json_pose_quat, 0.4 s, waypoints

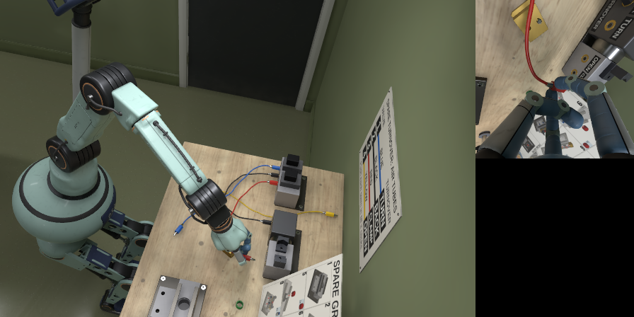R 511 -261 89, 44 -5 -90, 89 -9 44, 17, tips 0 28 101, 11 2 143, -10 0 143. Camera 454 -812 1137, 1 65 -76, 99 10 10
{"arm": {"position": [0.511, -0.261, 0.089], "rotation": [0.170, 0.721, 0.654, 0.151], "gripper": 0.017, "thumb": [0.000, 0.028, 0.101], "index": [0.011, 0.002, 0.143], "middle": [-0.010, 0.000, 0.143]}}

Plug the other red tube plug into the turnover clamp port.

{"arm": {"position": [0.517, -0.258, 0.073], "rotation": [0.166, 0.703, 0.674, 0.156], "gripper": 0.002, "index": [-0.005, -0.002, 0.134], "middle": [0.006, -0.002, 0.134]}}
